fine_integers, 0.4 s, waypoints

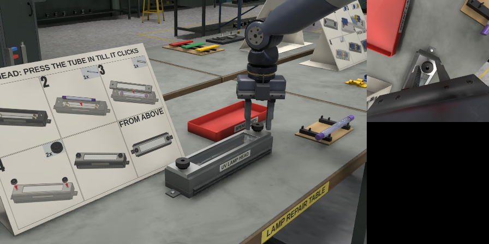R 433 -278 922, 0 0 -100, -100 -3 0, 39. Base. Camera 548 700 1316, 7 -93 -37, -100 -7 0
43262,-27768,92198,22512,-21907,0,3941,0,0,0

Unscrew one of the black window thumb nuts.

43274,-27809,92223,11153,-29349,13,3941,8,-1,0
